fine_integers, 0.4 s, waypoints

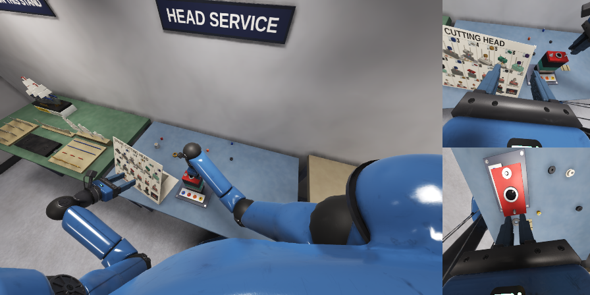R 473 17 1019, 0 0 -100, 85 -53 0, 16. L 491 341 1101, 61 -55 -57, -67 -74 0, 64. Base. Camera 101 -17 1745, 58 -14 -80, -24 -97 0
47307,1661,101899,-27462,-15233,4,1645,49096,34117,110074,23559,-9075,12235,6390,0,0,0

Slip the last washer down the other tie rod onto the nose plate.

47199,1809,101601,-27436,-15204,36,0,49096,34008,110121,23498,-9004,12307,6390,20,4,2
